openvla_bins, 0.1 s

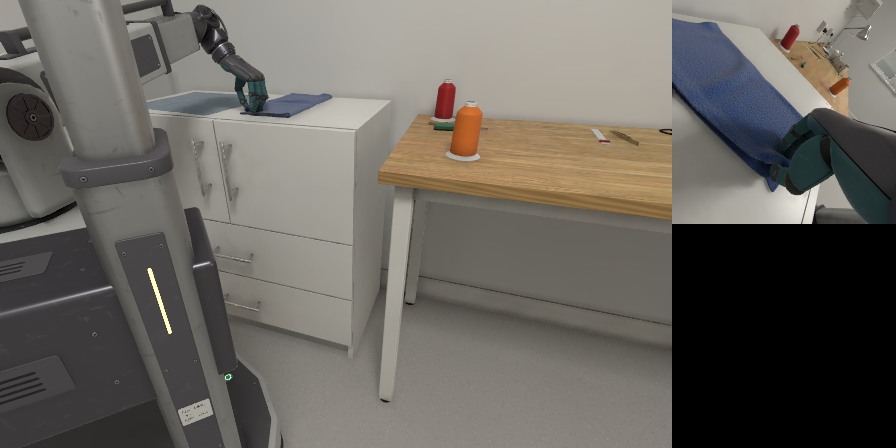R -234 -331 999, -2 88 48, 98 10 -15, 19, tips 15 31 122, 21 66 123, 4 64 122, -13 59 120, -28 61 107. Camera 1013, -1 -87 -49

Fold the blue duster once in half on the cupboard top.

129 128 128 129 127 130 33 128 129 128 128 127 128 128 126 128 128 127 128 128 128 128
